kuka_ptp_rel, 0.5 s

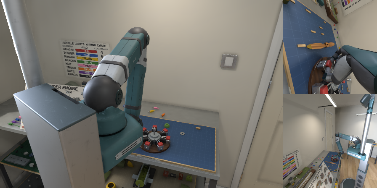R joints -24 68 135 -66 -33, 393 141 58, 30 -23 -93, 65 76 2, 10, tips 17 28 106, 18 63 108, 6 44 67. Torso joints 838. Base. Camera -278 -458 794, 66 59 -47, 66 -75 -1

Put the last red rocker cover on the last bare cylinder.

PTP_REL {A1 -0.01, A2 1.27, A3 -0.86, A4 -0.40, A5 0.00}
GRIP(7.1)
SET_middle({middle_x 0.0, middle_y 0.0, middle_z 1.0})
